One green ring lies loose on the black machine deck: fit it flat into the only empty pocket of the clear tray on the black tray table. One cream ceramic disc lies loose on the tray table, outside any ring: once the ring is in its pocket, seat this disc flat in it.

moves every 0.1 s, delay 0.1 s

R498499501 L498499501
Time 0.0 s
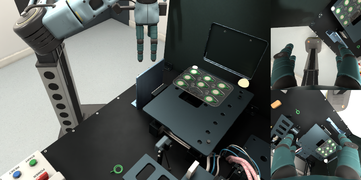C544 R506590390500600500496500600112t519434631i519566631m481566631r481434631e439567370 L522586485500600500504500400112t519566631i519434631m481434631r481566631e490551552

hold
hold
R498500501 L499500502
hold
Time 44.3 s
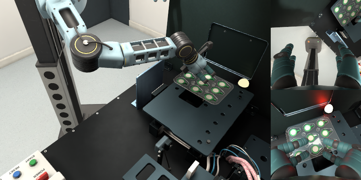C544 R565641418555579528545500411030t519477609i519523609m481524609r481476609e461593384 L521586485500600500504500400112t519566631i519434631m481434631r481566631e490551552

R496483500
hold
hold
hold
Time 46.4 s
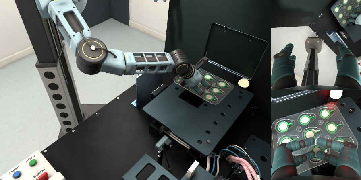C544 R566661420555579528545500411003t519490609i519509608m481509608r481491608e462600389 L522586485500600500504500400112t519566631i519434631m481434631r481566631e490551552

hold
hold
Rm500501501r500499501
Rr500498501
hold
hold
hold
Rm500501501
hold
hold
Rm500502501
Rr500499501
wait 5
Rm500501501
hold
hold
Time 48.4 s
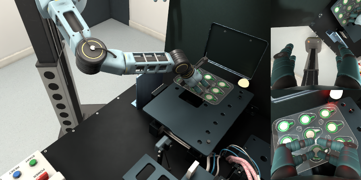C544 R566661420555579528545500411003t519490609i519510609m481510609r481490609e462600389 L521586485500600500504500400112t519566631i519434631m481434631r481566631e490551552

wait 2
Rr500500501
Rm500500501
hold
R498500501
hold
R498500502
hold
R498500502
hold
R498499502
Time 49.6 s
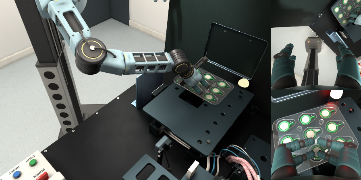C544 R566661420555579528545500411003t519490609i519510609m481510609r481490609e462600389 L521586485500600500504500400112t519566631i519434631m481434631r481566631e490551552

R498495501
R498493501
R499493501
Rm500500499r500500499
hold
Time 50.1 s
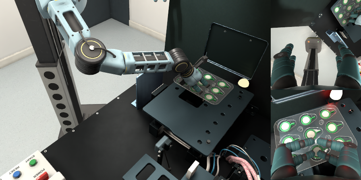C544 R565659420555579528545500411003t519490609i519510609m481510610r481490610e462599388 L522586485500600500504500400112t519566631i519434631m481434631r481566631e490551552

hold
hold
R499486500t500489500i500511500m500511500r500489500
R498473500t500487500i500513500m500513500r500487500
R498460498i500512500
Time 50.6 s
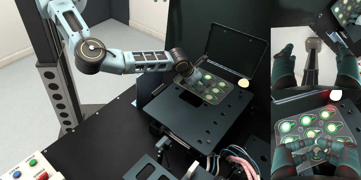C544 R565658420555579528545500411007t519488609i519511609m481512609r481488609e462599388 L522586485500600500504500400112t519566631i519434631m481434631r481566631e490551552

R497455497
R497456496
R497460496
R497468496
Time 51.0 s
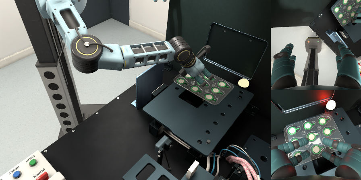C544 R565645419555579528545500411029t519477609i519523609m481523609r481477609e461594384 L521586485500600500504500400112t519566631i519434631m481434631r481566631e490551552

R497475497
R498483498
hold
hold
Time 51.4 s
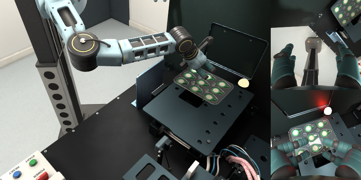C544 R565637418555579528545500411030t519477609i519523609m481523609r481477609e460591382 L522586485500600500504500400112t519566631i519434631m481434631r481566631e490551552

hold
hold
hold
hold
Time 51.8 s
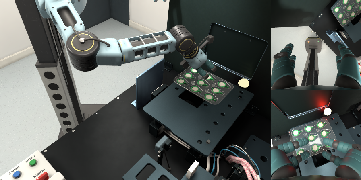C544 R564636417555579528545500411030t519477609i519523609m481523609r481477609e460590382 L522586485500600500504500400112t519566631i519434631m481434631r481566631e490551552

hold
hold
hold
hold
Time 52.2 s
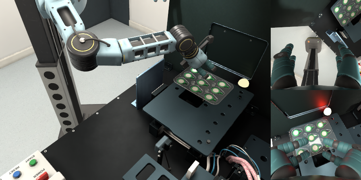C544 R564636417555579528545500411030t519477609i519523609m481523609r481477609e460590382 L522586485500600500504500400112t519566631i519434631m481434631r481566631e490551552

done
